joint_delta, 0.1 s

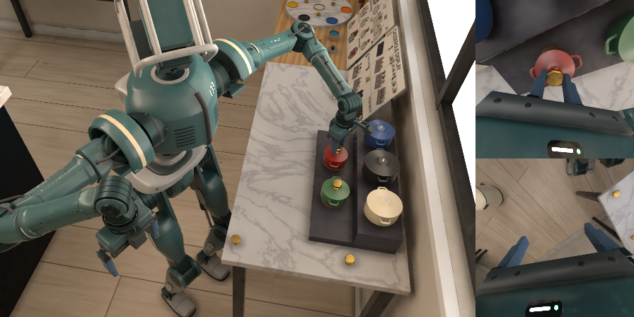R joints 46 92 -12 126 -67 115 -140, 274 -382 379, 0 0 -100, 0 100 0, 110. L joints 66 82 -84 105 82 -74 -162, 379 432 114, 0 0 -100, -11 -99 0, 31. Torso joints 457. Base. Camera 737 -598 1216, -41 52 -75, 78 63 1

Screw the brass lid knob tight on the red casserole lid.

R500497502500499503502500 L500498500498500500500515 B500500500
